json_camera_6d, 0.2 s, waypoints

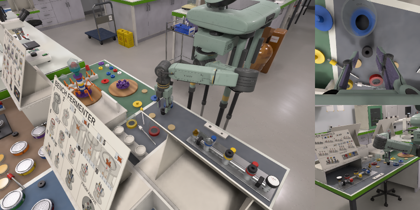R 34 11 1002, 2 75 66, 82 37 -44, 48. Base. Camera 729, -2 -75 -66
{"arm": {"position": [0.034, 0.011, 1.002], "rotation": [0.577, -0.548, 0.605, 0.816, 0.372, -0.442], "gripper": 0.048}, "base": [0.000, 0.000, 0.000]}

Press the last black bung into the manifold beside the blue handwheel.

{"arm": {"position": [0.034, 0.020, 1.010], "rotation": [0.577, -0.547, 0.606, 0.816, 0.372, -0.442], "gripper": 0.048}, "base": [0.000, 0.000, 0.000]}
